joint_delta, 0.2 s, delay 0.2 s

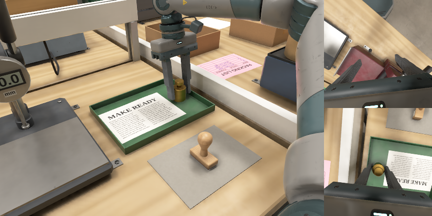R joints 38 113 -43 87 -67 96 -153, 282 -751 27, -11 11 -99, 71 71 0, 50. L joints 124 -19 -121 15 138 -111 34, 678 -79 245, 0 0 -100, 0 100 0, 128. Torso joints 519. Camera 213 -121 409, 16 -81 -57, -98 -17 -3

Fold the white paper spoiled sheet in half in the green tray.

R466497589467497553503505 L500501500501500500500500
